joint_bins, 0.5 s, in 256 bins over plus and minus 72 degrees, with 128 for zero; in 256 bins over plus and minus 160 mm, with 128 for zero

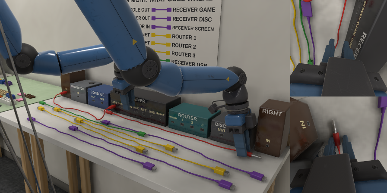R joints 22 24 61 -13 -79 69, 536 -456 16, 0 -24 -97, -100 0 0, 21. L joints -30 16 82 -10 -88 120, 529 -1 72, 24 5 -97, 97 1 24, 22. Torso joints 682. Base. Camera -271 -698 426, 76 58 -29, 61 -79 0

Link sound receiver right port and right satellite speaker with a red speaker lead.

128 128 128 128 128 128 0 128 128 128 128 128 128 59 128 128 128 128
